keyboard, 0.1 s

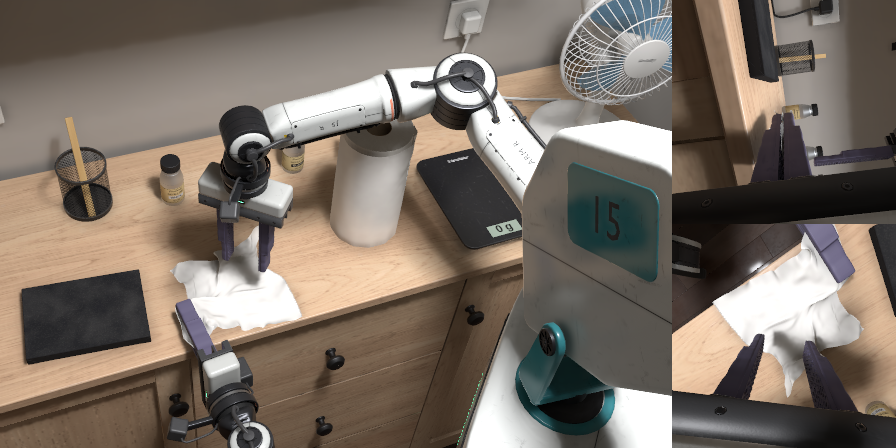R -50 1052 822, 1 100 -1, -94 1 33, 50. L -137 1098 745, -45 5 89, -3 -100 4, 2. Camera 1962, 7 76 65, 100 -9 0

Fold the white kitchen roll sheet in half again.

R> a10 r1 w5 q8 L> x2
